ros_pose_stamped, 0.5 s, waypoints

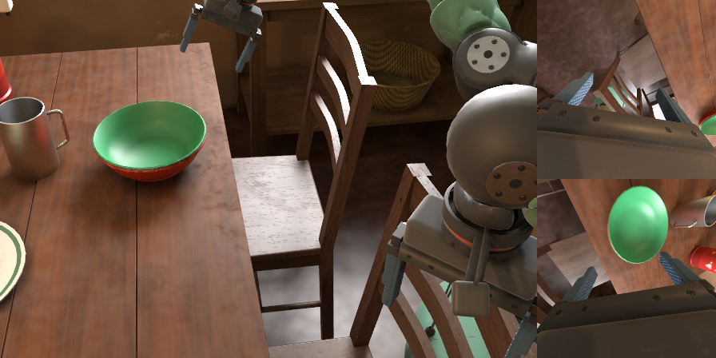R 374 -713 249, 30 -29 -91, 60 -68 42, 110. L 802 -61 370, 0 0 -100, 0 -100 0, 110. Camera 1177 -12 833, -62 -43 -65, -58 81 1
right_pose: {position: {x: 0.3744, y: -0.7127, z: 0.2494}, orientation: {x: 0.913, y: 0.347, z: 0.092, w: 0.195}}
right_gripper: {position: 0.1099}
left_pose: {position: {x: 0.8019, y: -0.0614, z: 0.3699}, orientation: {x: -1.000, y: 0.000, z: 0.001, w: 0.001}}
left_gripper: {position: 0.1100}

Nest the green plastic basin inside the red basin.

finished: true
